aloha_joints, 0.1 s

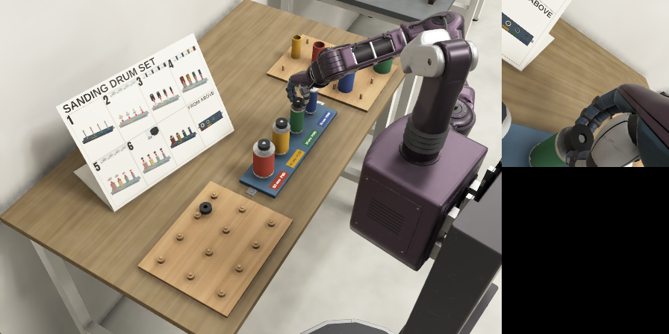R joints 95 67 -111 119 46 -63 80, 489 -268 120, 0 0 -100, 97 -23 0, 25, tips 12 21 104, 20 58 105, 6 58 105, -9 35 47, -18 35 43. Torso joints 728. Base. Camera -155 659 1107, 44 -50 -74, -75 -66 0
[1.657, 1.171, -1.939, 2.071, 0.801, -1.100, 1.388, 0.30, 0.012, 0.021, 0.104, 0.020, 0.058, 0.105, 0.006, 0.058, 0.105, -0.009, 0.035, 0.047, -0.018, 0.035, 0.043, 0.728, 0.000, 0.000, 0.000]

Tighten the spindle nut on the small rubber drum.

[1.644, 1.022, -1.927, 2.041, 0.830, -1.438, 1.855, 0.12, 0.015, 0.042, 0.098, 0.019, 0.049, 0.103, 0.005, 0.048, 0.101, -0.009, 0.035, 0.048, -0.018, 0.035, 0.043, 0.729, 0.000, 0.000, 0.000]
